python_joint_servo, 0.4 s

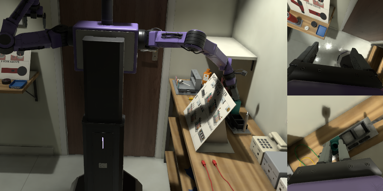R joints 72 142 72 102 -97 -60 -80, 16 -760 140, -15 -43 -89, -94 34 0, 22. L joints 105 124 126 138 -21 -137 -102, 257 449 450, 41 14 -90, 20 -98 -7, 94. Torso joints 824. Base. Camera -1540 -154 828, 91 -4 -41, -2 -100 5
right.servo_j([1.257, 2.487, 1.250, 1.788, -1.695, -1.040, -1.399])
right.gripper.move(0.022)
left.servo_j([1.841, 2.158, 2.208, 2.408, -0.361, -2.394, -1.786])
left.gripper.move(0.094)
torso.move(0.824)
base.move(0.000, 0.000, 0.000)

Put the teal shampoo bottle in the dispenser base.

right.servo_j([1.232, 2.468, 1.235, 1.778, -1.700, -1.002, -1.392])
right.gripper.move(0.000)
left.servo_j([1.842, 2.157, 2.206, 2.411, -0.363, -2.393, -1.785])
torso.move(0.825)
